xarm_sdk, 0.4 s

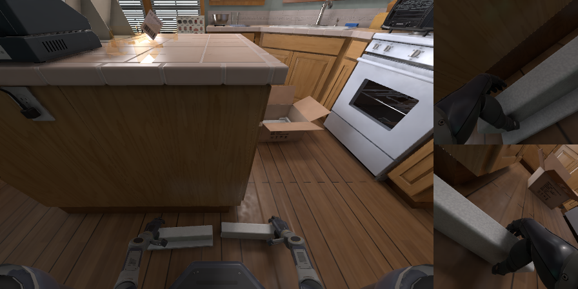R 414 -326 78, 7 1 -100, 100 1 7, 85, tips 15 -3 125, 21 96 125, 4 97 125, -12 97 122, -28 98 106. L 408 325 78, 7 0 -100, -100 -1 -7, 85, tips 15 3 124, 22 -96 126, 4 -97 125, -13 -97 121, -27 -94 107. Base. Head 0 41. Camera 116 0 1009, 75 0 -66, 0 -100 0
right.set_servo_cartesian([414.4, -326.0, 77.6, 176.0, -0.4, 90.5])
right.set_gripper_position(753)
right.move_thumb(14.7, -3.5, 124.6)
right.move_index(21.3, 96.5, 125.4)
right.move_middle(4.0, 96.7, 125.4)
right.move_ring(-12.1, 96.8, 121.9)
right.move_little(-27.9, 97.7, 105.8)
left.set_servo_cartesian([407.5, 324.8, 78.3, -176.1, -0.1, -89.4])
left.set_gripper_position(748)
left.move_thumb(15.2, 3.0, 124.3)
left.move_index(21.5, -96.4, 125.6)
left.move_middle(3.8, -96.7, 125.3)
left.move_ring(-12.8, -97.0, 121.2)
left.move_little(-27.1, -94.0, 107.3)
base.move(0.0, 0.0, 0.0)
head.move(0.1, 41.3)

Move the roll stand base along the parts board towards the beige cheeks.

right.set_servo_cartesian([414.8, -326.1, 77.4, 176.0, -0.4, 90.5])
right.move_thumb(14.8, -3.4, 124.7)
right.move_index(21.2, 96.7, 125.4)
right.move_middle(4.0, 96.9, 125.4)
right.move_ring(-12.1, 97.0, 121.9)
right.move_little(-27.9, 98.4, 105.9)
left.set_servo_cartesian([407.5, 324.8, 78.2, -176.2, -0.1, -89.4])
left.set_gripper_position(750)
left.move_thumb(15.2, 3.7, 124.2)
left.move_index(21.5, -96.6, 125.6)
left.move_middle(3.9, -97.2, 125.2)
left.move_ring(-12.8, -97.2, 121.2)
left.move_little(-27.5, -96.8, 105.8)
base.move(0.0, -0.2, 0.0)
head.move(0.0, 41.3)
